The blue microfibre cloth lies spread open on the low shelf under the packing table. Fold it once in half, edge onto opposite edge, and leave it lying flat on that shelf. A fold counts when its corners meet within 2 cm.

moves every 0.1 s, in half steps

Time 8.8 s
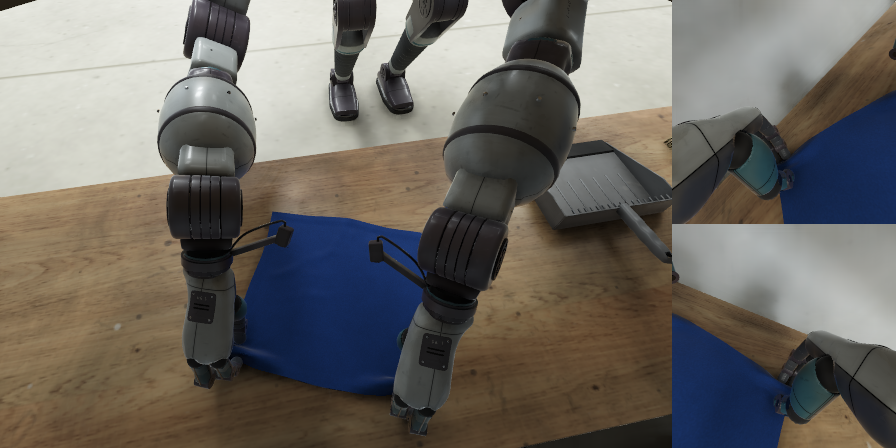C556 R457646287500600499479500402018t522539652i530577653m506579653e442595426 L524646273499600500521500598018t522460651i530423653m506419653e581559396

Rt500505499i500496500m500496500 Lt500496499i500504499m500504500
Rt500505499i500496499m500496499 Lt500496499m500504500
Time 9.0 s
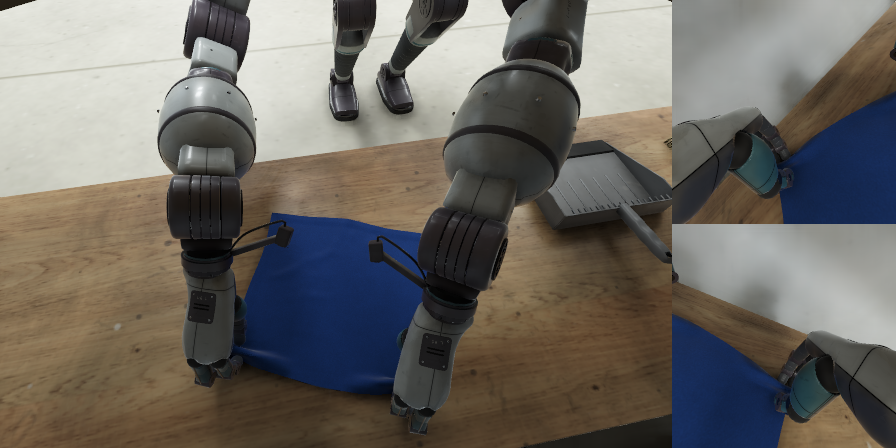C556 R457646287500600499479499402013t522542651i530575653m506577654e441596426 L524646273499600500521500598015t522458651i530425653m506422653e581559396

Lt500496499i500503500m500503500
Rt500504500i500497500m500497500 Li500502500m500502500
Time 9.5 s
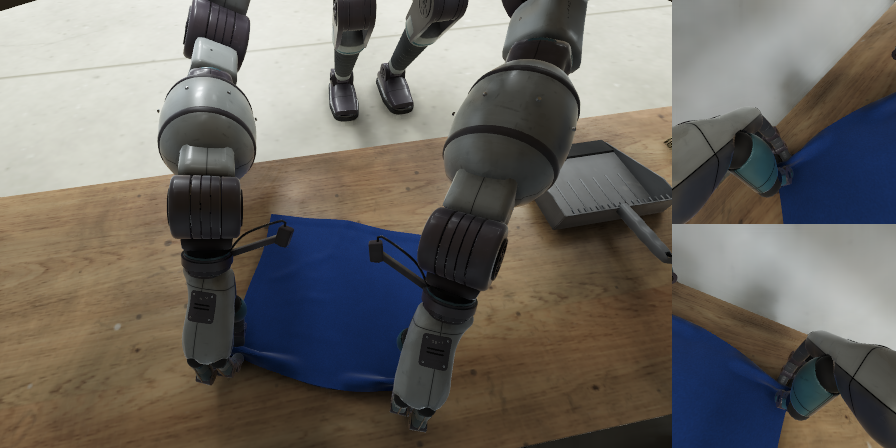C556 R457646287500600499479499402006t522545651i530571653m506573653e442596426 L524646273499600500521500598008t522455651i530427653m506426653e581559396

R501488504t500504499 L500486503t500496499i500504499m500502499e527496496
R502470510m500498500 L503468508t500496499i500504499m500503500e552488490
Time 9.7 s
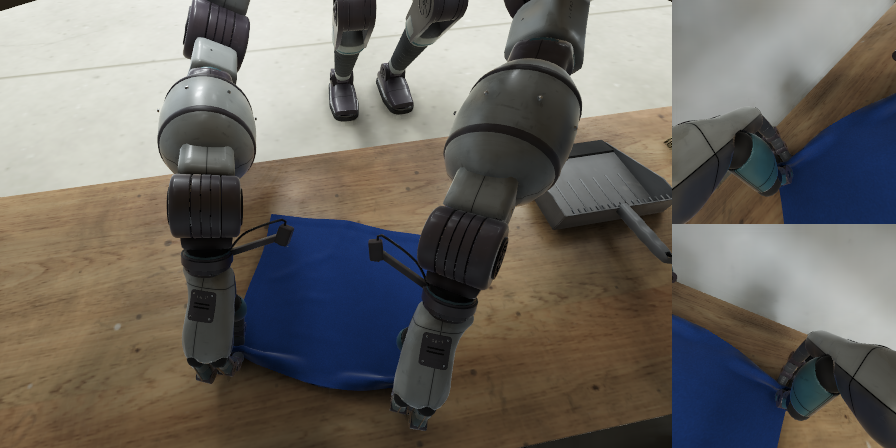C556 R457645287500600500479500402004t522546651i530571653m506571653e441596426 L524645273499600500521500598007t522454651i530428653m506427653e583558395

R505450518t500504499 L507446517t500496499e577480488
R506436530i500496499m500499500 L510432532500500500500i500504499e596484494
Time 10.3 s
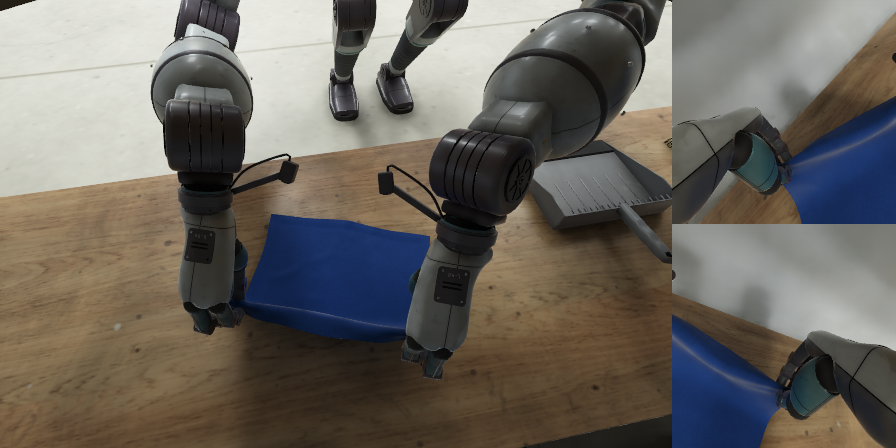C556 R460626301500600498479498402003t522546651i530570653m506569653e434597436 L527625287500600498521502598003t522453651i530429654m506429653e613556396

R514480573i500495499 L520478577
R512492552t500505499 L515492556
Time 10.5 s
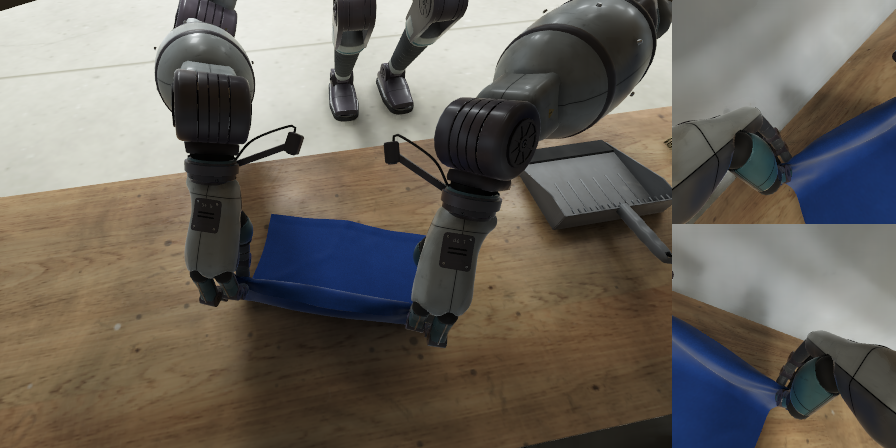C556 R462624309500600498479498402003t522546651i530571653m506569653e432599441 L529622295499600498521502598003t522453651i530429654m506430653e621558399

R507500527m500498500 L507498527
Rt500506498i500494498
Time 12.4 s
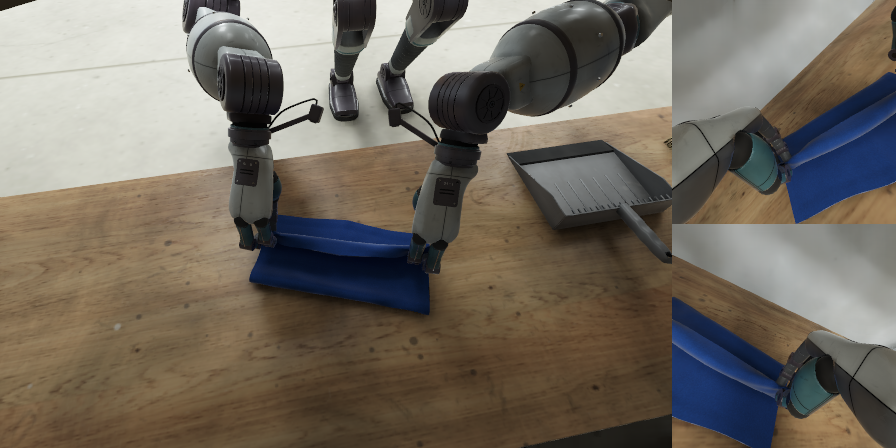C556 R468638337500600500481500402002t522547652i530570654m506568653e429604467 L536637326500600500519500598003t522452651i530429654m506430653e638569414

R504536524501498502500 L505536528i499505499e507518520
R502524513t500503499i500497499m500501500 L501526516t500499500i499502499m500499500e504512512
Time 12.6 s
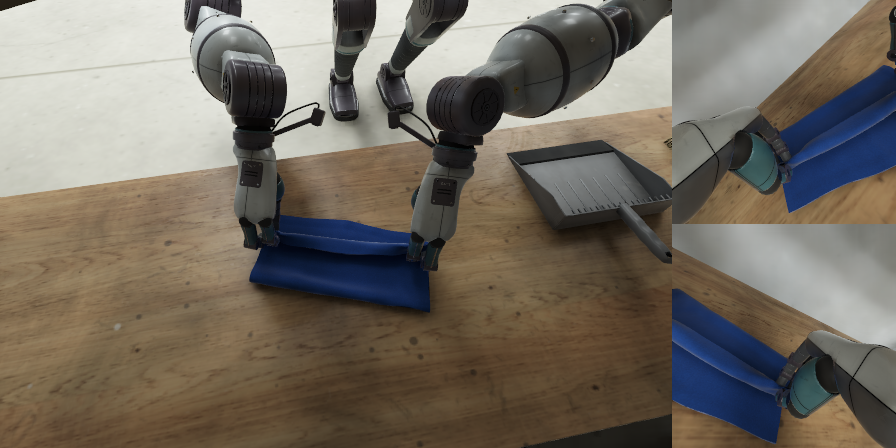C556 R469641339500600500482500402002t522547652i530570654m506568653e429605470 L536640329500600500519500598003t522453651i530429654m506430653e639571416

R501516509t500496501i500503500m500506501 L502516510t500505501i500497500m500495501e503508508
R501508504t499492502i500507501m500510501 L501506504t500509502i500493501m500493502e502502503
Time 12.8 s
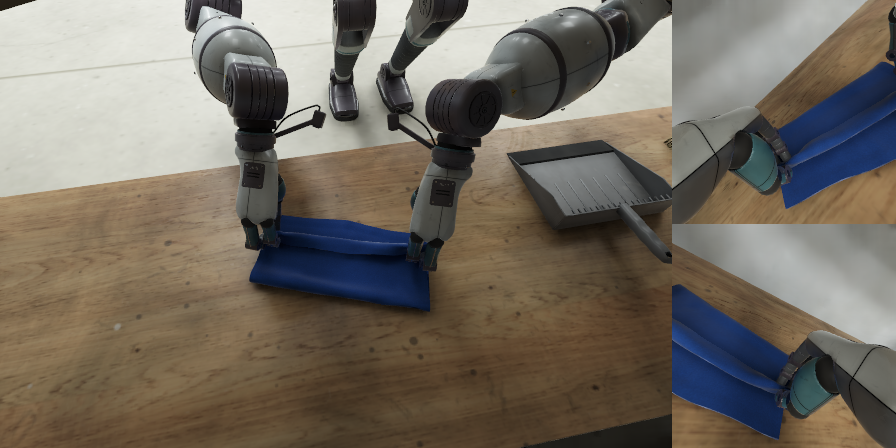C556 R469642340500600500482500402007t522544652i530572654m506572654e429605471 L536642330500600500519500598008t522455652i530427654m506426654e639572417

Rt499491502i500508501m500509501 L501502502t500509502i500493501m500494501e501500502
hold
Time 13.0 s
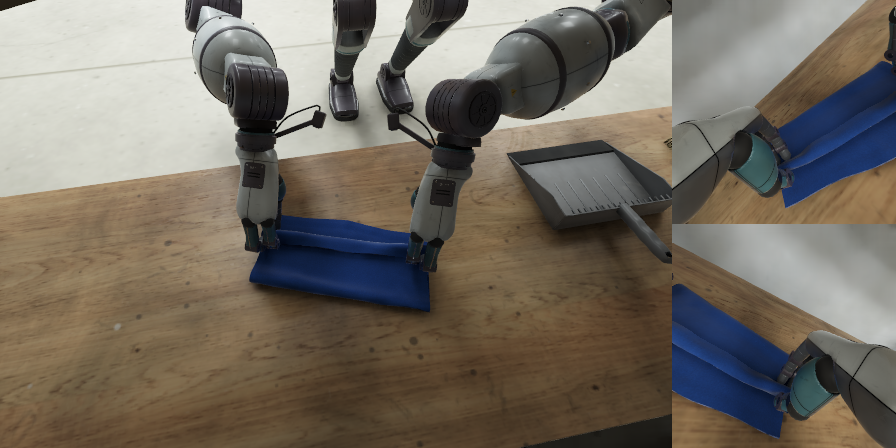C556 R469643340500600500482500402018t521539653i530577655m506578655e429605471 L536642330500600500519500598018t521461653i530422655m506423654e639572417

Rt500498500i500502500 Li500499500
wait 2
Rt500499500i500501500 Lt500501500i500499500m500498500
Rt500497500i500502500m500502500 Lt500502500i500498500m500497500
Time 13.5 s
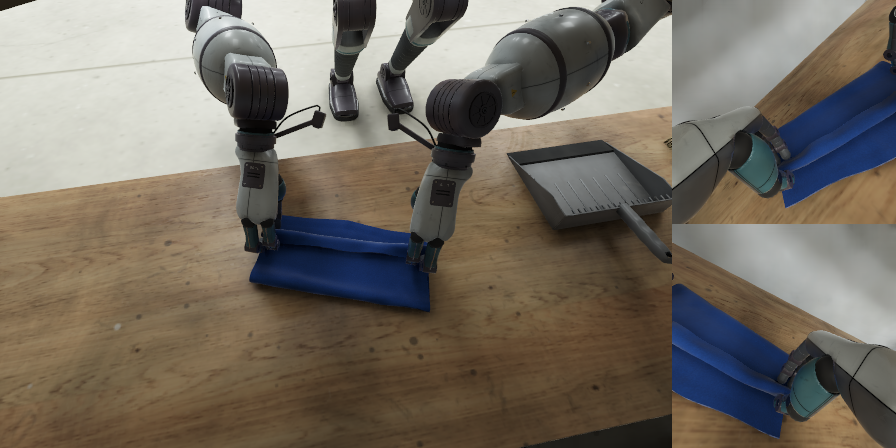C556 R469643340500600500482500402020t521538653i530578655m506579655e429605471 L536642330500600500519500598021t521463653i530422655m506422654e639572417

hold
hold
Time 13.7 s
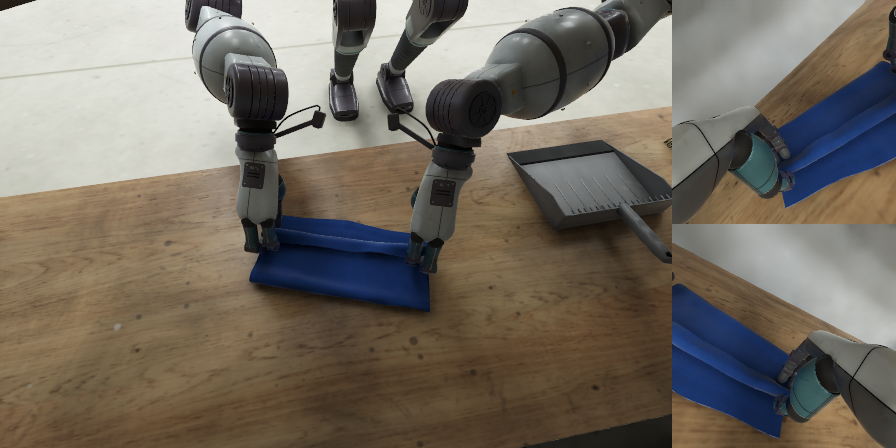C556 R469643340500600500482500402024t521535653i530580655m506580655e429605471 L536642330500600500519500598024t521464653i530420655m506419654e639572417

Ri500501500 Lt500501500i500498500m500499500
R502496503t500497500i500504500m500504500 L501496504t500504500i500495500m500496500
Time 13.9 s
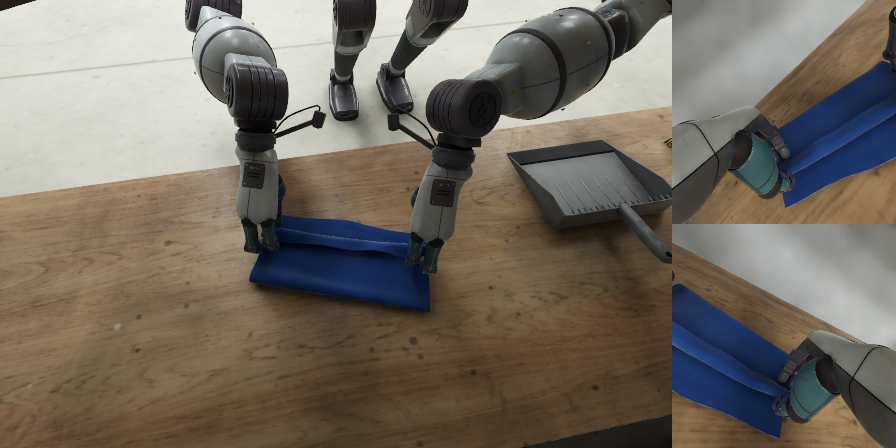C556 R469643340500600500482500402025t521535653i530581655m506581655e429605471 L536642330500600500519500598026t521465653i530419655m506419654e639572417

R502492510t500499500i500501500m500501500 L501492509t500501500i500499500m500499500
R505492521t500496500i500504500m500504500 L504492519t500504500i500497500m500497500
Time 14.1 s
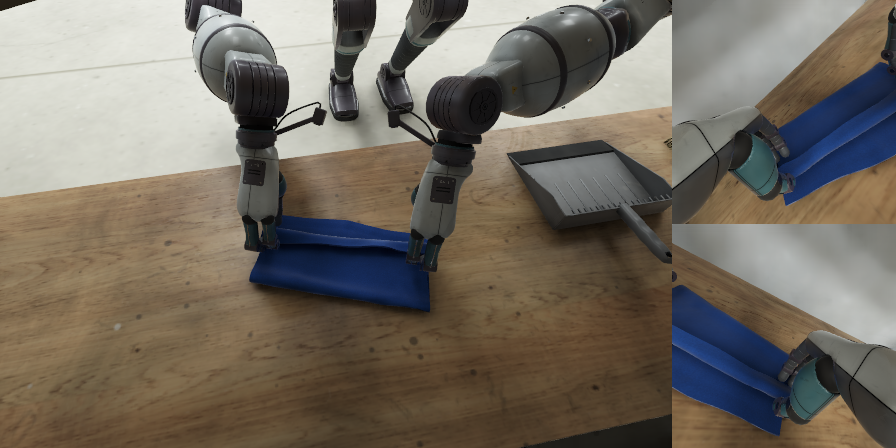C556 R469641341500600500482500402028t521533653i530582655m506583655e429605472 L536641331500600500519500598029t521467653i530417655m506417654e640572417

R506496533t501499500i500501500m500501500 L506496530500498500500t500502500i500499500m500499500
R508500546t501496500i500504500m500504500 L508500543t500505500i500495500m500495500e524506520
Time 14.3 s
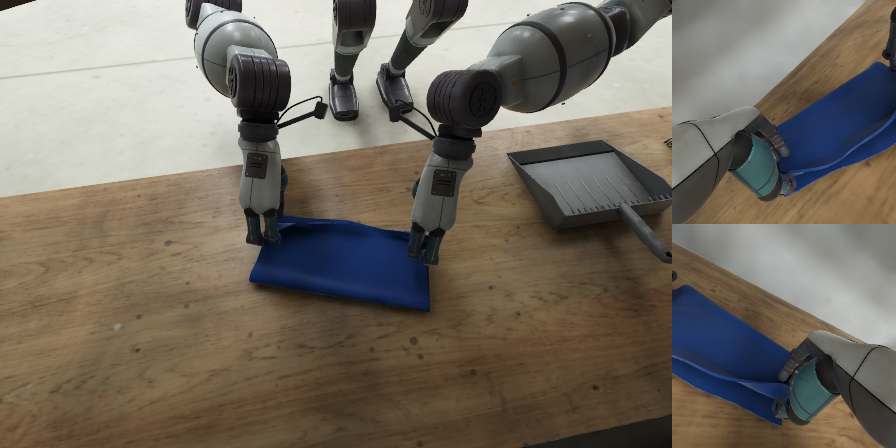C556 R470641345500600500482500402032t521532653i530584655m506584655e429605475 L537641334500600500518500598032t521468653i530416655m506416654e641573419

R511498554t500499500i500501500m500501500 L510500552t500501500i500499500m500499500e528506522
R512496562t500496500i500504500m500503500 L511498561t500504500i500497500m500497500e531506527
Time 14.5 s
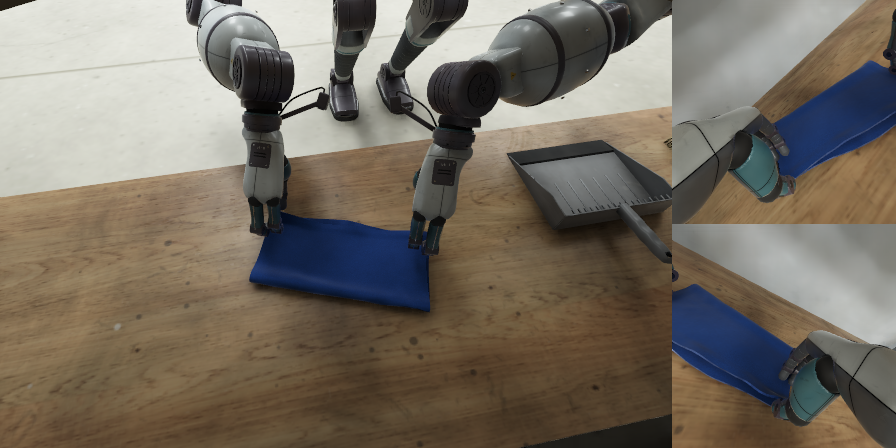C556 R471641351500600499482499402034t521531653i530585655m506586655e428605479 L538640340500600499518501598036t521470653i530414655m506414654e644573421

R511488565t500499500i500501500m500501500 L510492566t500501500i500499500m500499500e532506529
R512470562t500496500i500504500m500504500 L509470565t500505500i500496500m500496500e534498525
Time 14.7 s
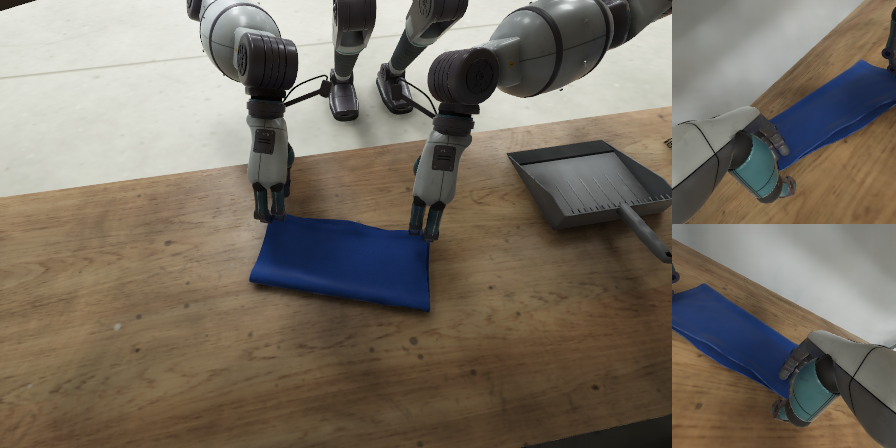C556 R472639358500600499482499402037t521529653i530587655m506587655e427605485 L539639347500600499518501598038t521471653i530413655m506412654e647574424

R510450556t500499500i500500499m500501500 L510448559t501501500i500499500m500499500e534490518
R508428546t500496500i500503500m500504500 L509428548t501504500i500496500m500496500e531480505
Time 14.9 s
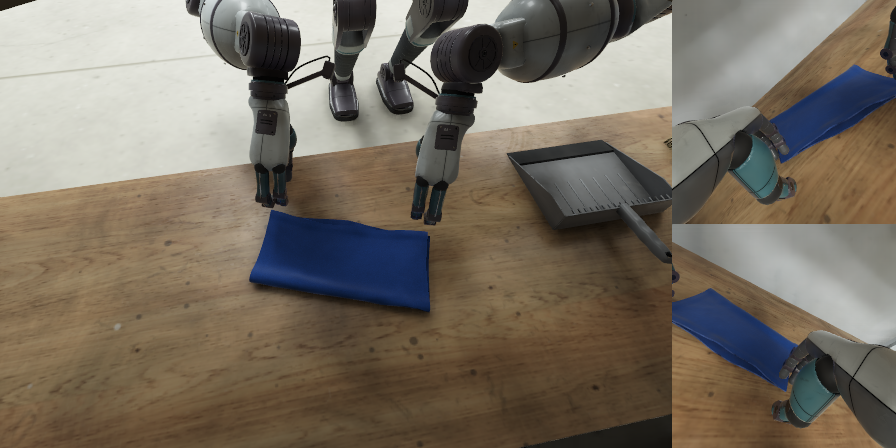C556 R473633363500600499482499402040t521528653i530588654m506589655e426604489 L540633353500600499518501598042t521473653i530411655m506411654e651574426

R506418537t500494500i500506500m500506500 L506418537t500506500i500494500m500494500e527474496
R504420524t500491500i500510500m500509500 L504420524t500509500i500491500m500491500e519472489
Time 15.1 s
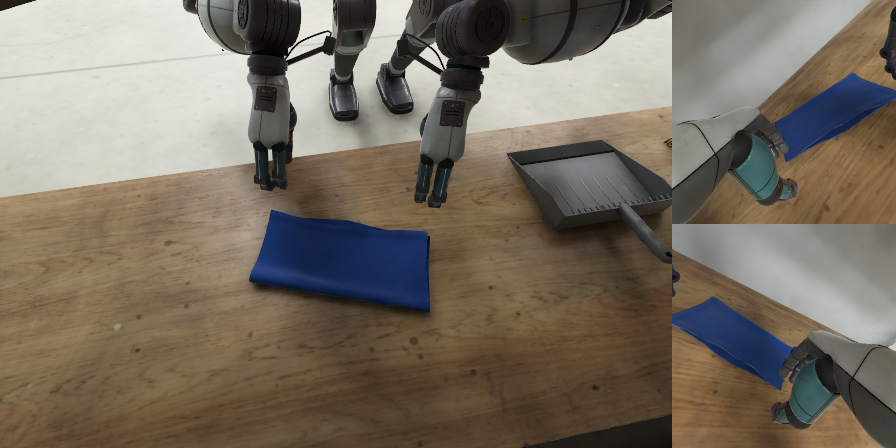C556 R474625367500600499482499402048t521524653i530592655m506593655e425603490 L541624356500600499518501598050t521477653i530407655m506407654e654571426

R503432515t500489500i500511500m500510500 L503432515t500511500i500489500m500490500e512474486
R502454506t500489500i500511500m500511500 L502454506t500511500i500489500m500489500
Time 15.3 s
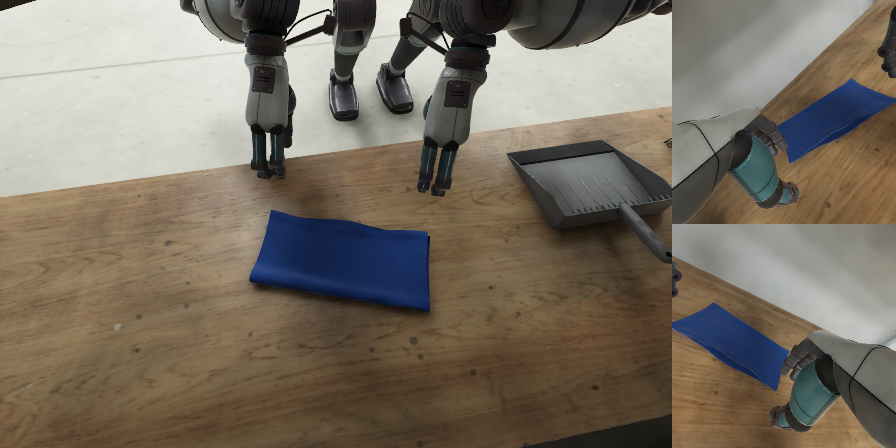C556 R474618368500600499482499402062t521517653i530599655m506599655e423602489 L541618358500600499518501598063t521484653i530400655m506400654e655569425

R501474502t500489500i500511500m500511500 L501474502t500510500i500490500m500490500
Ri500507500 L500490500t500507500
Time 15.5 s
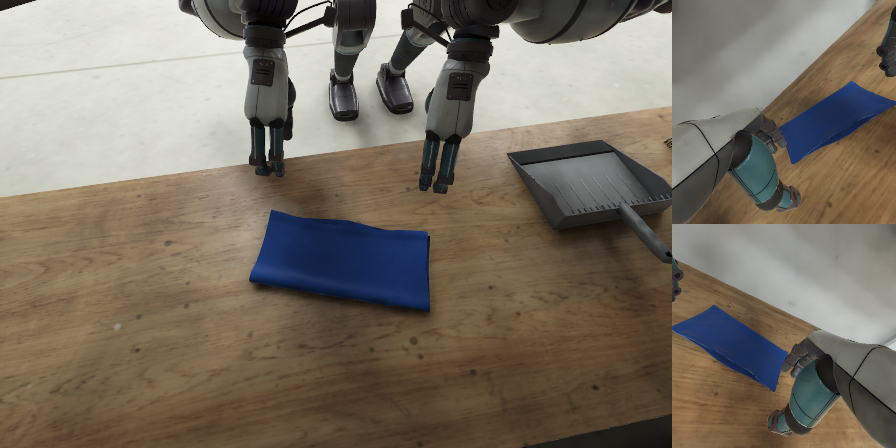C556 R474616368500600499482499402075t521511653i530606655m506606655e423602487 L542616358500600500518500598076t521490653i530394655m506394654e656568425

R499496498
hold
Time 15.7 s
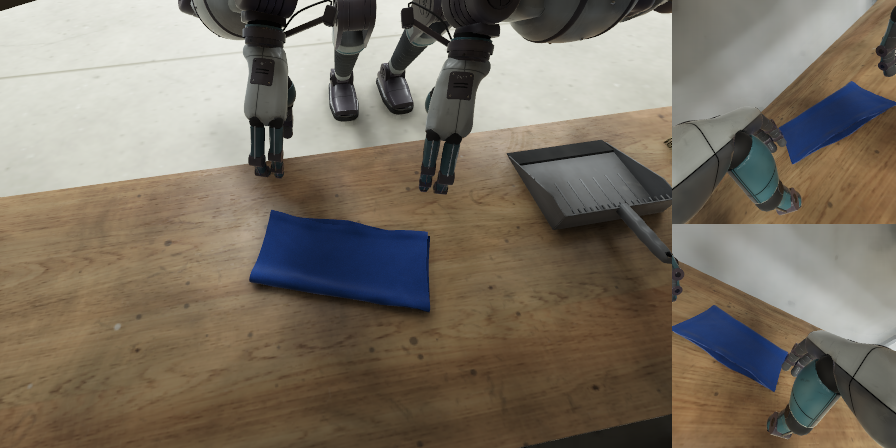C556 R474616368500600500482500402079t521509653i530608655m506608655e423602487 L542616358500600500518500598079t521492653i530392655m506392654e656567424

hold
hold
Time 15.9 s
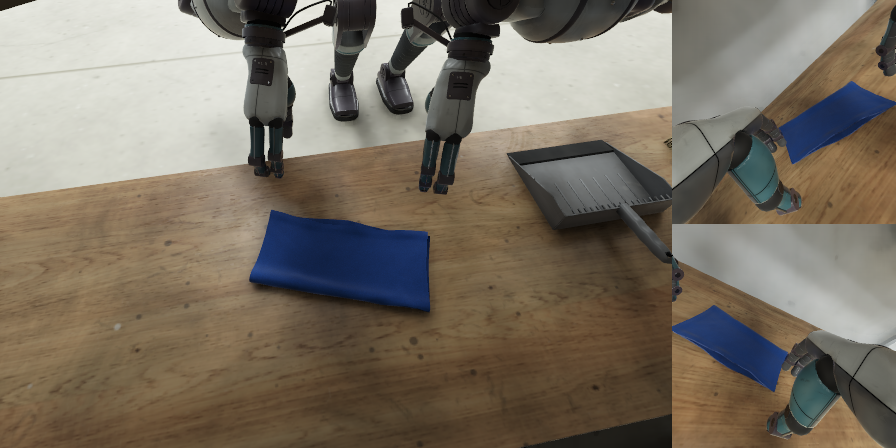C556 R474616368500600500482500402079t521508653i530608655m506608655e423602487 L542616358500600500518500598080t521492653i530392655m506392654e655567424

hold
hold
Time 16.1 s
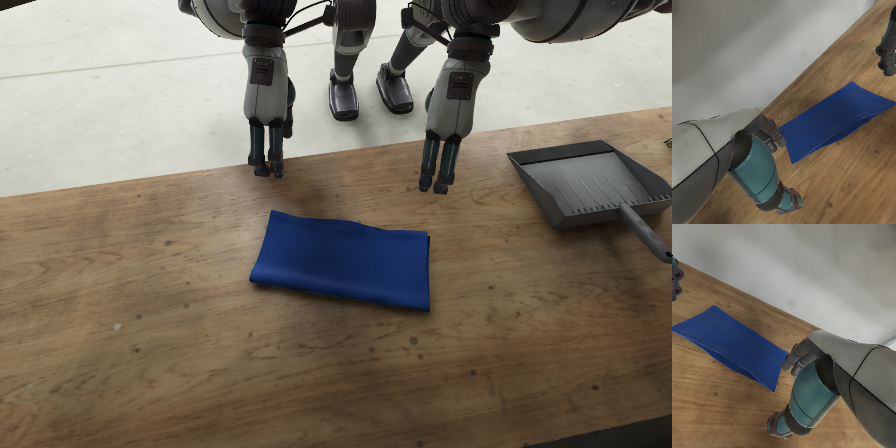C556 R474616368500600500482500402079t521508653i530608655m506608655e423602487 L542616358500600500518500598080t521492653i530392655m506392654e655567424

hold
hold
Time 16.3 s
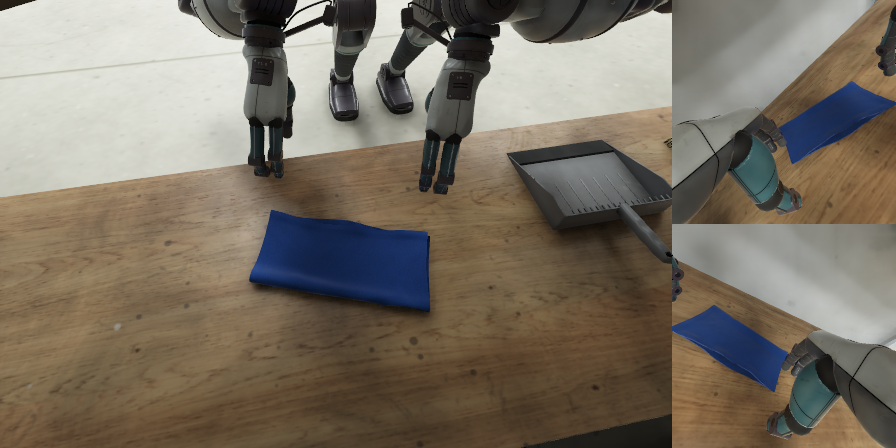C556 R474616368500600500482500402079t521508653i530608655m506608655e423602487 L541616358500600500518500598080t521492653i530392655m506392654e655567424

hold
hold
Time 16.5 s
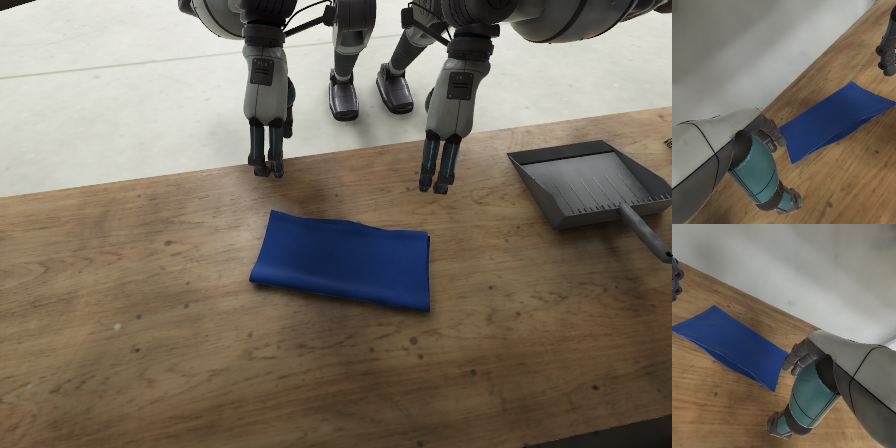C556 R474616368500600500482500402079t521508653i530608655m506608655e423602487 L541616358500600500518500598080t521492653i530392655m506392654e655567424

done
